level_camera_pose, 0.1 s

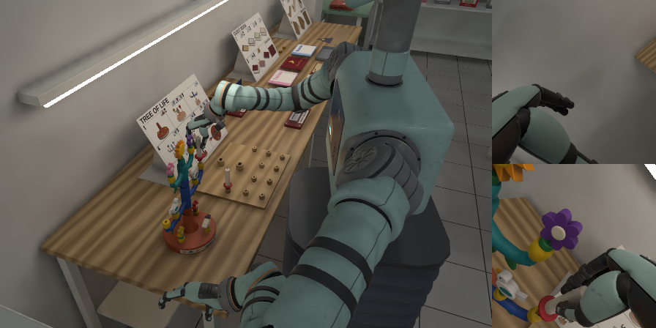R -146 664 988, -1 100 1, -96 -1 27, 9, tips 12 27 104, 18 48 106, 4 50 105. L -120 719 460, -42 91 5, 90 42 -10, 81, tips 13 10 103, 18 -89 104, 3 -90 105. Base. Camera 925, 0 60 80, 100 0 0
R464666497499600501404499527009t500500500i500500500m500500500 L470680365458591505590542490081t500500500i500500500m500500500 B500500500

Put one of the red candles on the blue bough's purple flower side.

R464667497499600501404499527000t503514496i499491497m500495498
